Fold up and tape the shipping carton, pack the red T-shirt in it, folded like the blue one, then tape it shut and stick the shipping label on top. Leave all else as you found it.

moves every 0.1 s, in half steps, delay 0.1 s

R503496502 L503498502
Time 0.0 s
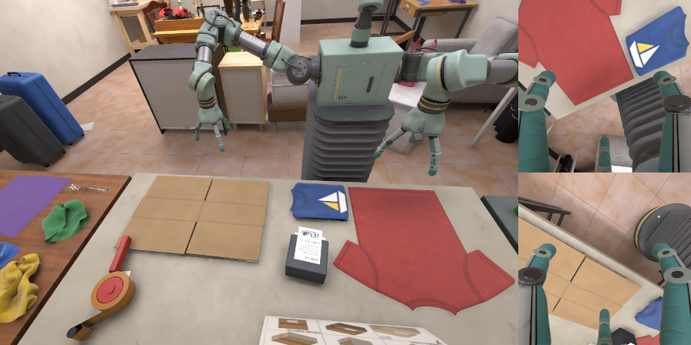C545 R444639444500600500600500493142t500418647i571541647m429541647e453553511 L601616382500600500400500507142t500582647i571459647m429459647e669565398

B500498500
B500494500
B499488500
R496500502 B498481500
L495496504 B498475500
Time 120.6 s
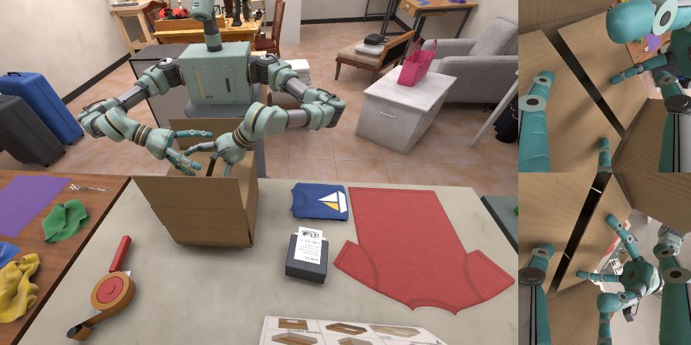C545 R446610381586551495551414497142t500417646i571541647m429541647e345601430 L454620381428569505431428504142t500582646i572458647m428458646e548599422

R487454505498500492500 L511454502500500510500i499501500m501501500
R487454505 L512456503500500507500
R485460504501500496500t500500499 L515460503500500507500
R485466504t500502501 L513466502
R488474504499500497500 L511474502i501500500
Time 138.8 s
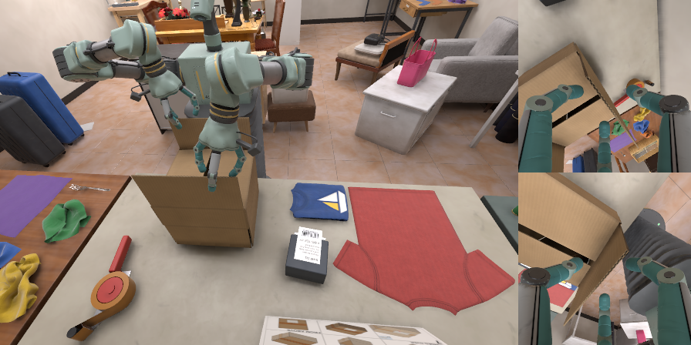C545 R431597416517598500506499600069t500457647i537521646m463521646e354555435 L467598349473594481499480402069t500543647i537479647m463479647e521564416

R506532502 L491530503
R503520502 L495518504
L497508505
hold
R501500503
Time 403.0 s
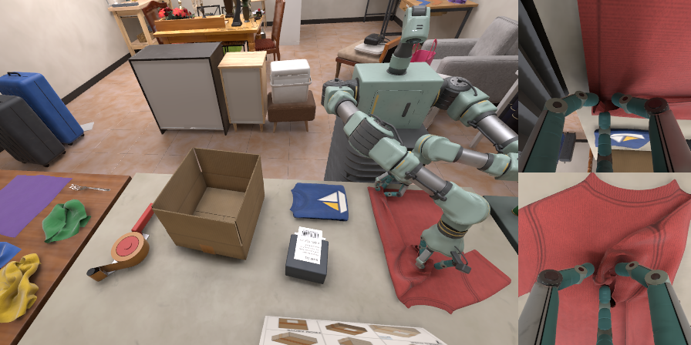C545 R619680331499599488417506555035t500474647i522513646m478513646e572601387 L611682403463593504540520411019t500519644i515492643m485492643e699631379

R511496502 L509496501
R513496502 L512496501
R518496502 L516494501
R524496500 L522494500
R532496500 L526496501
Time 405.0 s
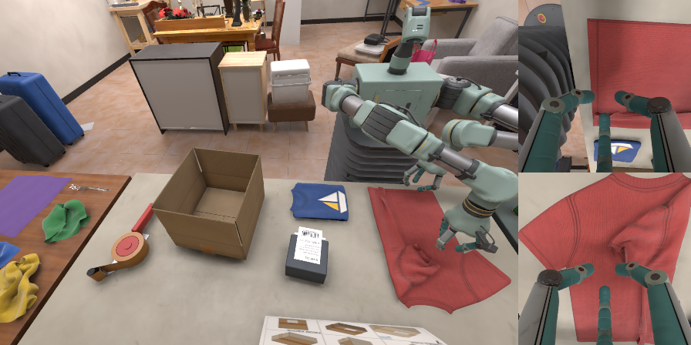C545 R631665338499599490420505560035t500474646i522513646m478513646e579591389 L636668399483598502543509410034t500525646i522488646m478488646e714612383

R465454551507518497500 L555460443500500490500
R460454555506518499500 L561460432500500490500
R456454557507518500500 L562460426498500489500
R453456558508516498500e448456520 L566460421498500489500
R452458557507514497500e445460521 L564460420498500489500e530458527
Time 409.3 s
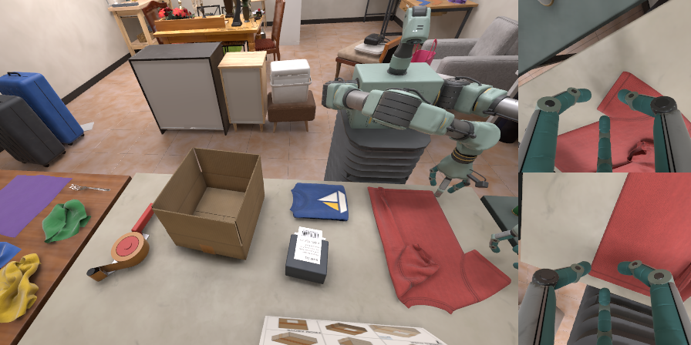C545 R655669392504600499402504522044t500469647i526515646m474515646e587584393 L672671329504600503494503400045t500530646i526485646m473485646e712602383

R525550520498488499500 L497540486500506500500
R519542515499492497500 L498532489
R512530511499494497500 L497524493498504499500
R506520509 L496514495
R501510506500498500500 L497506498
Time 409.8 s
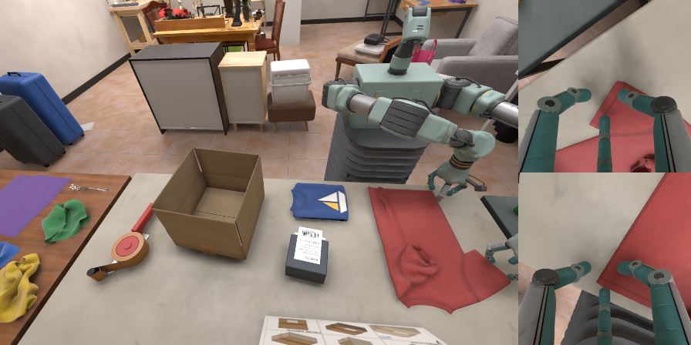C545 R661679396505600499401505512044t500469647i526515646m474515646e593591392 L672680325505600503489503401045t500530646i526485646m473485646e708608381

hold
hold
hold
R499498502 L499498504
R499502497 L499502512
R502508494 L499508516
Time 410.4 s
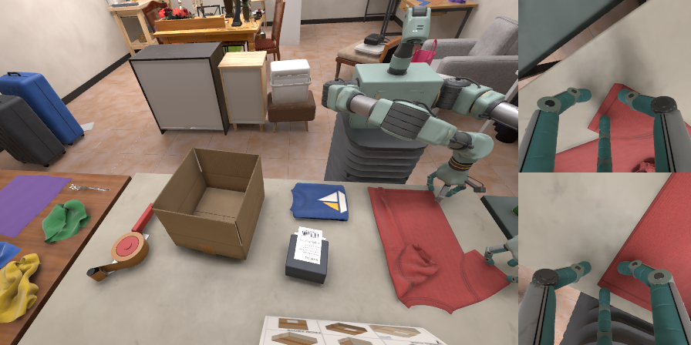C545 R661681396505600500401505511044t500469647i526515646m474515646e594592392 L672681325505600502488503401045t500530646i526485646m473485646e708609381

R502514494 L499514516
R499516497 L500516510
R500512500 L499514504
R499508502 L499510502
R499508502
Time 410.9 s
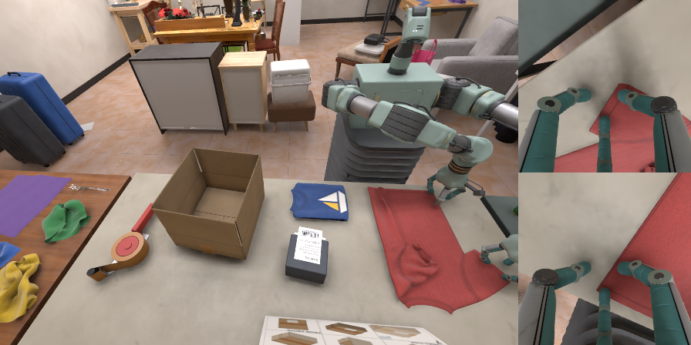C545 R661684395505600500401505511044t500469647i526515646m474515646e594594392 L671684326505600502488503401044t500530646i526485646m474485646e709610381

R499506502i501500501 L501506503t500501501
R499504502 Lm499500501
Ri501501501m499501501
R499502502
Lt500502501m499501501
Rm499501501
Ri502501501 Lm499501502
L501506503t500502501
Rm499500501
Rm499500502 Lt500502501m498500501
Ri502501502m498500502
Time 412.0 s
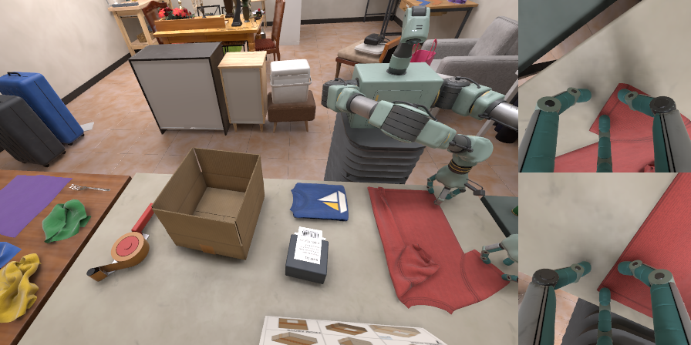C545 R661683396505600500401505511044t500469647i526515647m475515647e595595392 L671683327504600502488502401044t500530647i526485646m474485647e709610381

R496504499t500505500i497498501m503498501 L499506502t500495500i496502500m505503500
R493504500i496498500m504497500 L497504501
R492502502t500505500i495497500m505497500 L496504499t500494500i496502500
R491502503t500505500i495497500m505498500 L493504500t500495500i496502500m504503500
R491502503t500505500i495498500m504498500 L493504500t500495500i496502500m504503500
R491502503t500505500i495498500m504498500 L492504502t500495500i496502500m504503500
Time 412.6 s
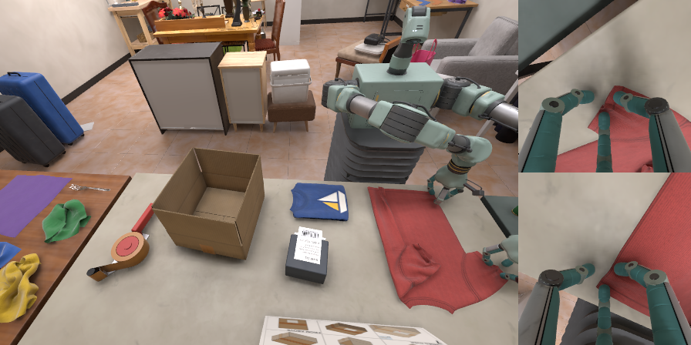C545 R660684395505600500401505511031t500476647i521511647m480511646e594594392 L671684326505600502488502401030t500522646i521487647m481488646e709610381

R489500502t500505500i496498500m504498500 L491502499t500496500i496503500m503503500
R489500502t500505500i496499500m504499500 L491502499t500496500i496503500m503503500
Rt500505500i496499500m504499500 L493504500t500496500i496503500m503503500
R493500503t500505500i496499500m503499500 Lt500497501i496502500m503502501
Rt500505500i496499501m503498501 Lt500497501i496502500m503502501
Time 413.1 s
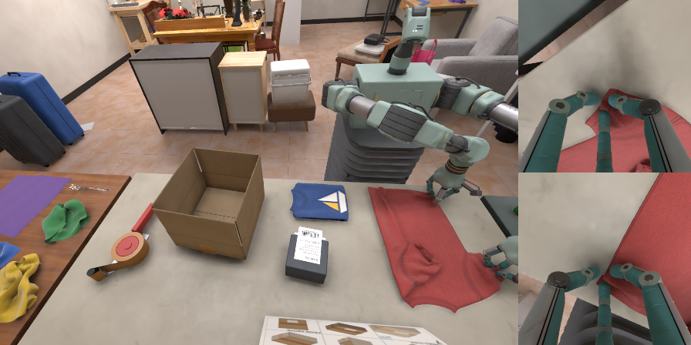C545 R659684395505600499401505511016t500485647i515508646m486508646e592594391 L669684325505600502488503401015t500514646i515491647m487492646e707610380

Rt500505500i496499501m503498501 Lt500497501i495502500m503503501
Rt500505500i496499500m503498500 Lt500496500i495502500m504503500
Rt500505500i495498500m505498500 Lt500495500i495503500m504503500
Rt500505500i494498500m505498500 L501504503t500495500i495503500m504504500
Rt500505500m505498500 Lt500495500i494503499m500501500
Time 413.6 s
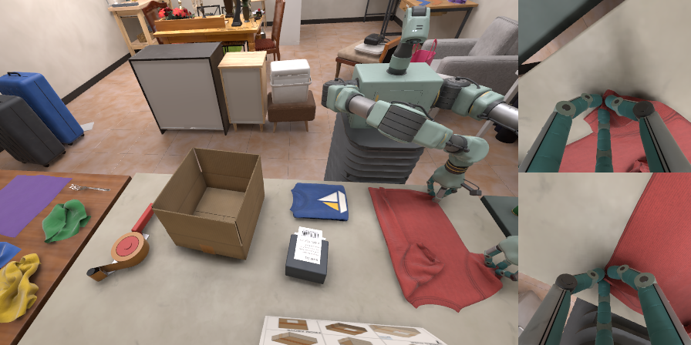C545 R659683395505600499401505511005t500492647i511505647m490506647e592594391 L669683325505600502488502401006t500509647i511494648m491493647e707610380

Rt500506499i494498499m501500499 L501504503t500499500i493504499
Rt500507499i493497499 Li493504498
Rt500502499 Lt500500499i492504498
Ri494498499 Lt500498499i495503497m502503499
Ri493497499 Lt500494498i491505495m506505497
Rt500506497i495498497m504498498 Lt500491496i488507492m510507494
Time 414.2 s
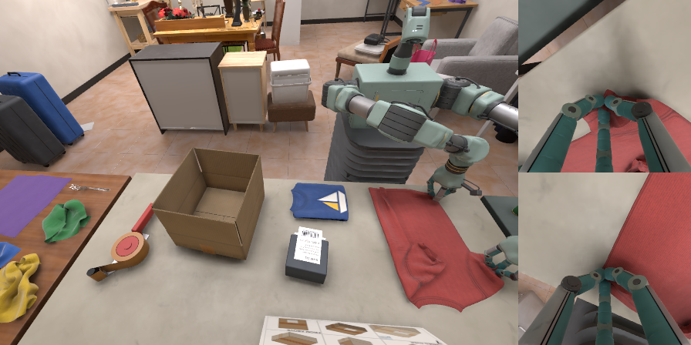C545 R659683395505600499401505511001t500492648i506502648m489506647e592594391 L669683325505600502488502401003t500508647i508495649m490493647e707610380

Rt500512495i489495493m510494495 Lt500487493i482510488m515510490
Rt500520489i479489484m520488487 Lt500480487i473516478m524516481
Rt500528481i469483472m530483475 Lt500473481i466521468m531520472
Rt500530478i467481468m532481472 Lm531520472
hold
Rt500529479 Li467521468
Ri467482469m531481473
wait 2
R498498503 L498496503
R495494504 L495490504
R495488504 L491480503
R492482504 L488470504
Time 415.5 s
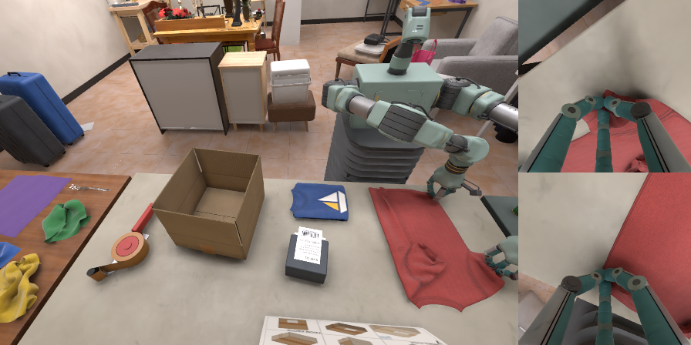C545 R658683395505600499401505511000t500495647i505503647m490506646e592593391 L668683325505600502488503401001t500507646i506495648m491493646e706610380

R492478504 L486462503
R492478504 L487462505
R493482503 L488468504
R494486501 L491476503
R496490502 L493484503
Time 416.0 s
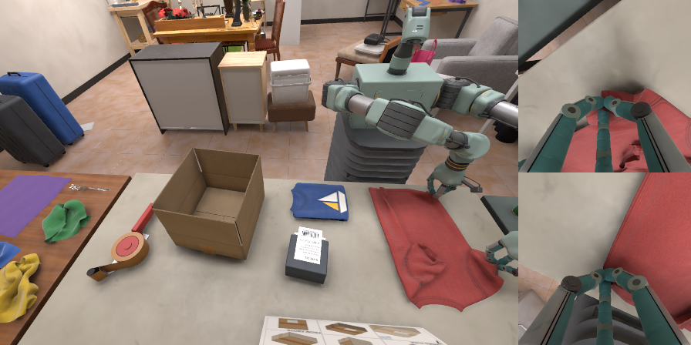C545 R657680396505600499401505511000t500495647i505503647m490506646e591591392 L666677326505600502488503401001t500507646i506495648m491493646e705606380

hold
hold
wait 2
R496496502 L496494502500502500500
R494496501 L493490503499504502500
R493496503 L491484503499506502500
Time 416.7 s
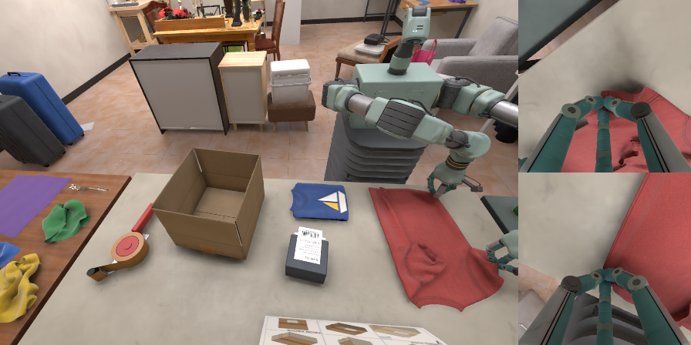C545 R657679396505600499401505511000t500495647i505503647m490506646e590590392 L665675326505600502487503401001t500507646i506495648m491493646e705605380

R491494503501498503500 L485480504499508502500
R491494503 L482476505499510502500
R488492504 L478474504501512503500
R486492503501500503500 L475470505499514504500
R483490503499500504500 L469466506499516504500
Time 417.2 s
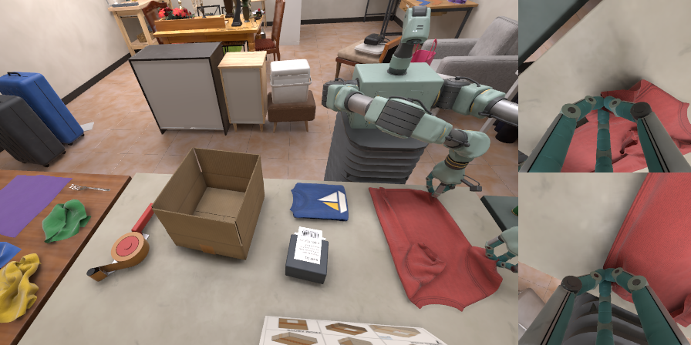C545 R655678396503600500401503510000t500495647i505503647m490506646e589589392 L662671326503600502480502402001t500507646i506495648m491493646e704603380

R482488505499498504500 L466464508499518504500
R479488505499498504500 L461462507499520504500
R477486506501498503500 L458462508498520503500
R475486505500500500500 L454464507498522503500
R473484504501500496500 L451464508499524502500
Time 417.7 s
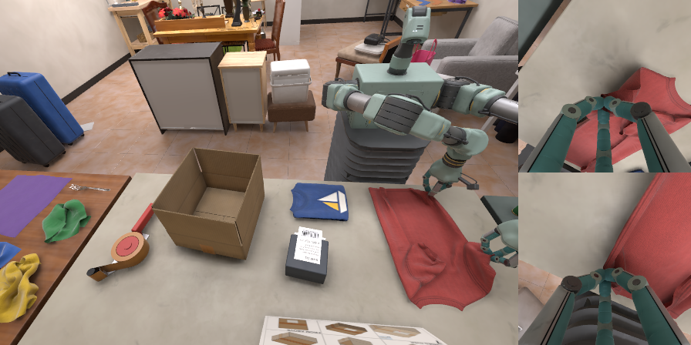C545 R651676396501600500400501510000t500495647i505503647m490506646e586587392 L654664327500600500466500406001t500507646i505495647m491493646e700599379

R473484504500500493500 L449464507499526502500
R473484504500500493500 L447464507500528500500
R472486505500500493500 L448470508500526500500
R472488505500500493500 L448474508500526500500
R473490504498500492500 L451482508498526499500
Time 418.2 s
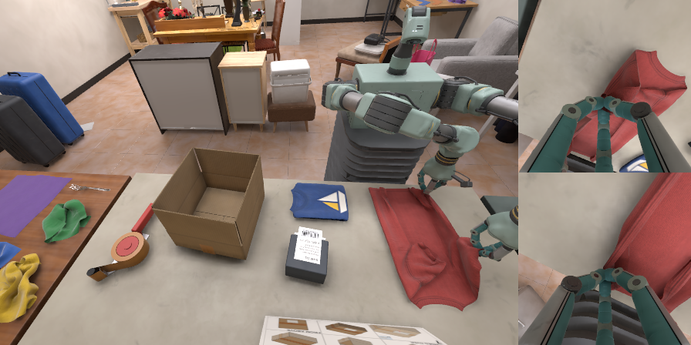C545 R646673396505600500401505510000t500495647i505503647m490506646e580585391 L644658327500600500450500414000t500507646i505495647m491493646e694595378

R476494503500500490500 L453488509497528498500
R478498504498500489500 L454498510495528497500
R478500504499500487500 L454508510493528495500
R478502504499500487500 L453514509493526495500
R478506504499500487500 L456520508493526495500
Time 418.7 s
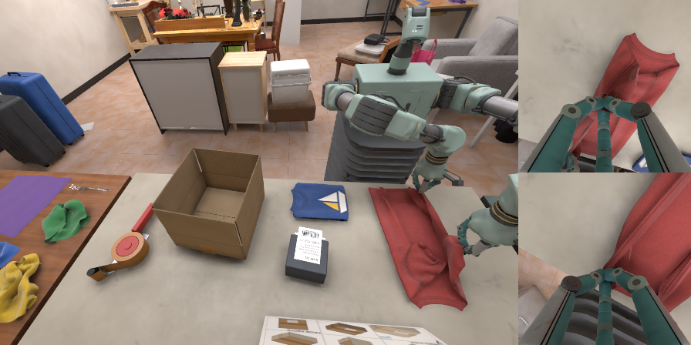C545 R641673397513599499401513509000t500495647i505503647m490506646e571585390 L634657328502600498433499426000t500506646i505495647m491493646e686593377

R479508505499500487500 L457522507493526495500
R481508504500500486500 L458526508492526494500
R482508505499500487500 L458526508492526494500
R482508505499500487500 L459528506493522493500
R482510505499500487500 L461530507495520489500
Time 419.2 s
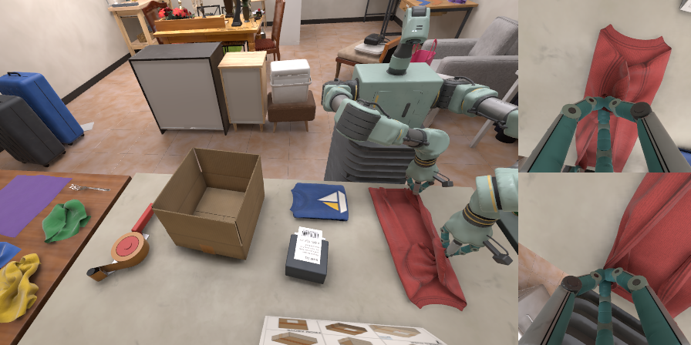C545 R637675397523597499403523509000t500495647i505503647m490506646e561589390 L625663329505600492420499440000t500506646i505495647m491493646e679596376

R485512504499500487500 L464532507496516488500
R485514504498500489500 L464532507496514488500
R487514505498500489500 L467532506496512488500
R488512504500500490500 L471532507496512488500
R489512505500500490500 L474532506497510491500
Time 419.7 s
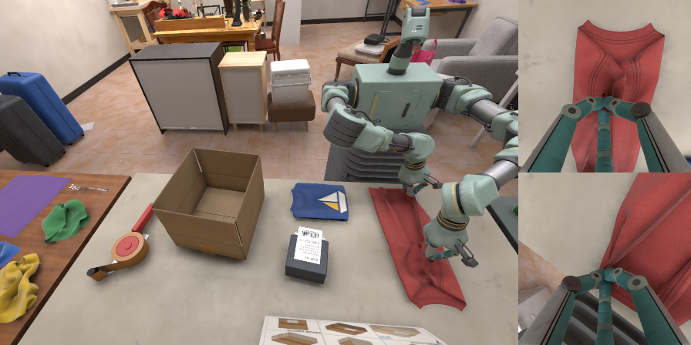C545 R634678397531595498406531509000t500495647i505503647m490506646e553593389 L618670330512599489414505449000t500506646i504495647m491493646e669599376

R491512503500500493500 L479528505497510491500
R493510503499500494500 L482524505497508493500
R496508502499500494500 L488518504497506493500
R496506502 L489516505498504496500
R496504502499500497500 L492512504498504496500
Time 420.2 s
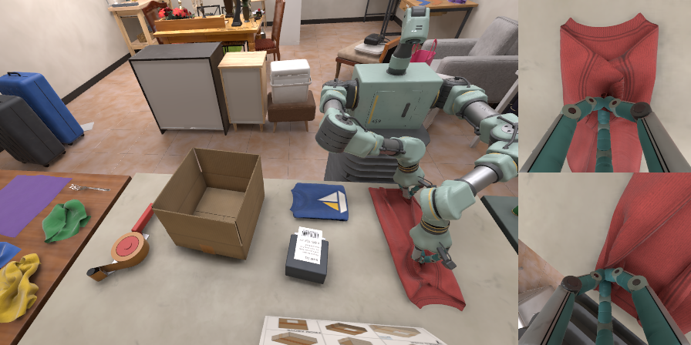C545 R633680398537593498407537509000t500495647i505503647m490506646e547598389 L613676330518597486411510454000t500506646i504495647m491493646e660603376

hold
L499502502
hold
hold
hold
hold
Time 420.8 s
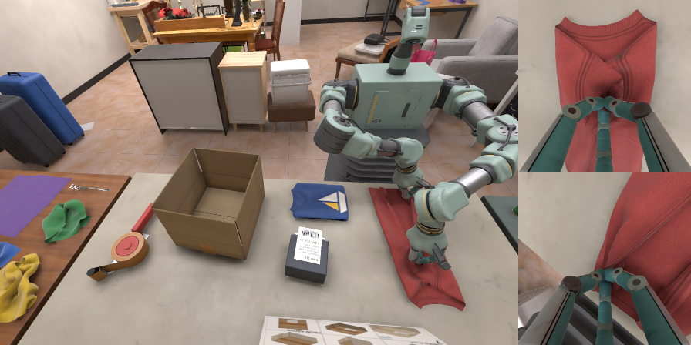C545 R632681397537593498408537509000t500495647i505503647m490506646e546599390 L612678330519597485411510455000t500506646i504495647m491493646e659604376

hold
R502500501
L502496504
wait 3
R503498502 L503496502
L504492501
R506496502499500502500 L509488501501498503500
R509494501501500503500 L513484502502496504500
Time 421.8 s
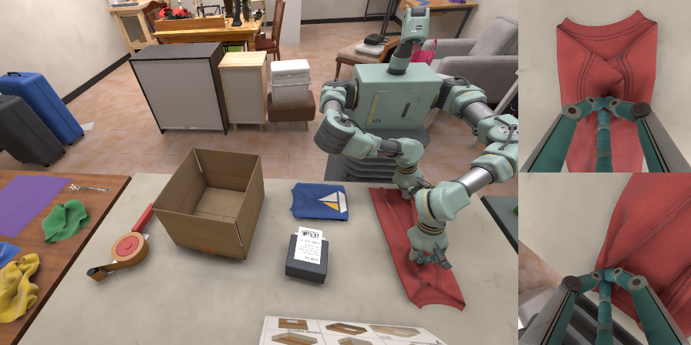C545 R633681397537593498408537509000t500495647i505503647m490506646e547599389 L613677330519597485411510455000t500506646i504495647m491493646e660603376

R513490502501500506500 L519480501502494504500
R516490501501500506500 L524474500501494506500
R519488504500500507500 L532470500501492506500
R521488502500500507500 L536466500502490508500
R523488501500500510500 L540464501502488508500
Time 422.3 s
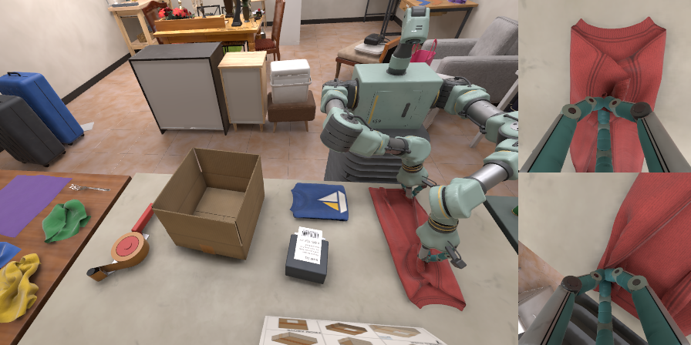C545 R636679397533594498406533509000t500495647i505503647m490506646e553596389 L618672330515598487413507451000t500506646i504495647m491493646e667600376

R526488501500500510500 L544462499502488511500
R530490499501500513500 L550464498502486511500
R532492500501500513500 L556466497504486512500
R533494501500500514500 L559474499504484512500
R532496503500500514500 L563482499504484512500
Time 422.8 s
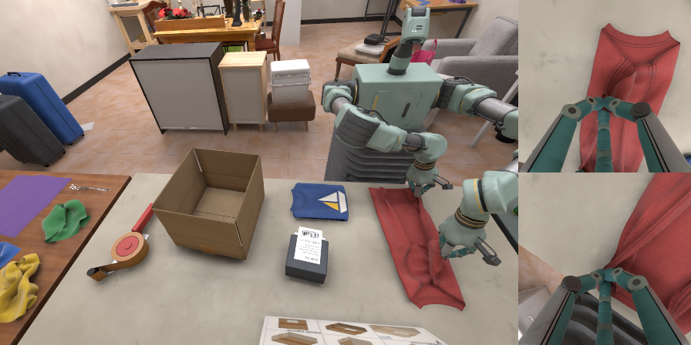C545 R641678397525597499404525509000t500495647i505503647m490506646e561593388 L628666329509599490418501443000t500506646i504495647m491493646e678596376

R535500502501500513500 L569492498503480509500
R537504503501500513500 L574496497504478508500
R537510503501500513500 L577500497504476505500
R537514503501500513500 L575502496505476503500
R531514504501500513500 L564502498505476503500
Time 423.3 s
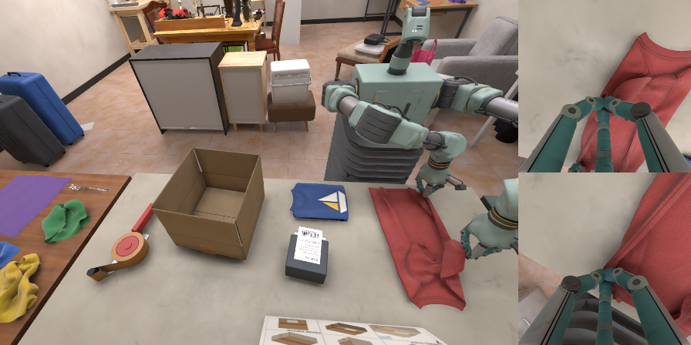C545 R649679397515599499402515509000t500495647i505503647m490506646e575592389 L643665328503600493428498431000t500506646i504495647m491493646e693596378

R523510506499500512500 L546500500503478502500
R505500506499500504500 L518492502502486501500
R488490507499500497500 L491480506502496501500
R474482509500500490500 L466468508500502500500
R466476508498500489500e448486498 L450462510500506500500
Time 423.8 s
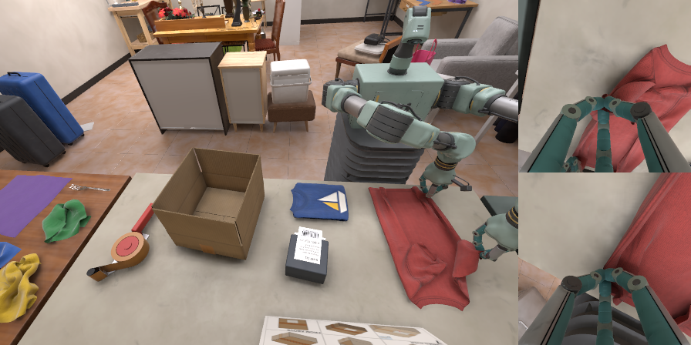C545 R652680398511599499401511509000t500495647i505503647m490506646e582592390 L649664328502600496436498423000t500506646i505495647m491493646e699597379

R466480508499500487500e445488499 L444466511498508499500
R468484507499500487500e448494498 L444476511499512497500
R474492506499500487500 L447492510498516496500
R477498506500500486500 L448506508496520495500
R479502505498500484500 L450518510495522494500
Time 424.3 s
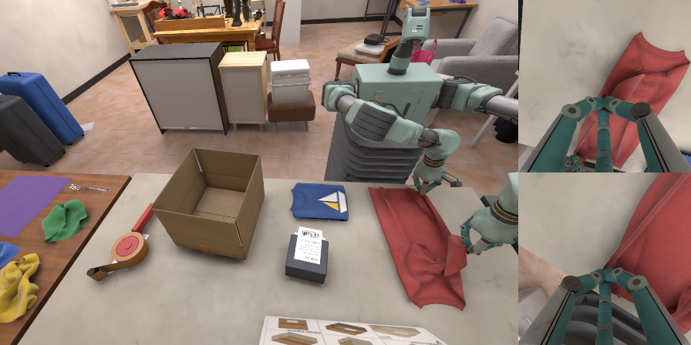C545 R645677399521598499403521509000t500495647i505503647m490506646e569590389 L637659330504600495428499430000t500506646i504495647m491493646e689593378

R481502504498500484500 L451524508495522494500
R482502505500500486500 L453526509495522494500
R484504506499500487500 L457528507493522493500
R485506504500500490500 L459530506494520491500
R488506504498500492500 L461532507496518488500
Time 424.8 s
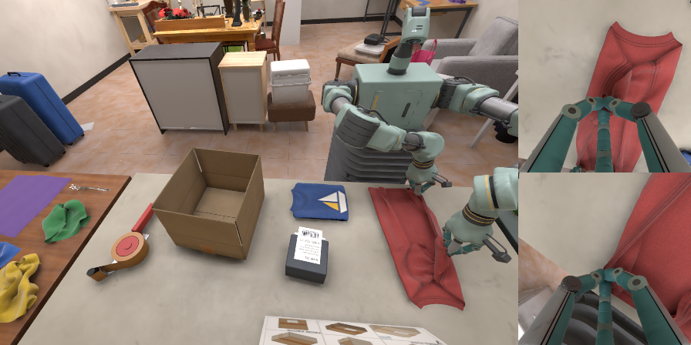C545 R642678399531595498405531509000t500495647i505503647m490506646e561593388 L628665330507599490419500442000t500506646i504495647m491493646e682595377

R488506504500500493500 L465534505496514488500
R488506504499500494500 L468534505498514489500
R491506503499500494500 L472532505497512491500
R493506503 L478528504497510491500
R495506504499500497500 L482524505498510492500
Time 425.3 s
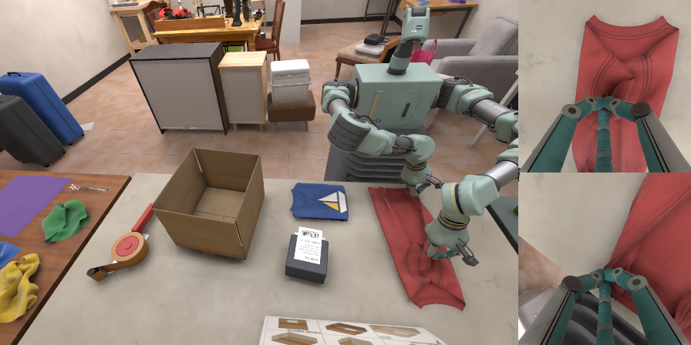C545 R640680399535594498407535509000t500495647i505503647m490506646e556596388 L621672331514598487413506450000t500506646i504495647m491493646e672599376

R496506502499500497500 L485522504497508493500
R496506502 L489518502499506494500
L491514503498506496500
R498502503 L495508504499504497500
L498506503
